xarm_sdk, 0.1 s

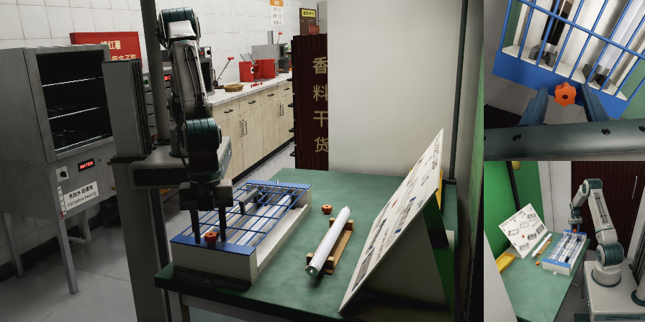R 202 -558 83, 0 0 -100, 99 11 0, 44. Base. Camera 360 -1363 485, -9 96 -28, 99 8 -7
arm.set_servo_cartesian([202.0, -558.1, 83.1, -179.8, 0.1, 96.4])
arm.set_gripper_position(341)
base.move(0.0, 0.0, 0.0)

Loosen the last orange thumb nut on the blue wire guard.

arm.set_servo_cartesian([202.9, -557.8, 83.0, -180.1, 0.5, 65.9])
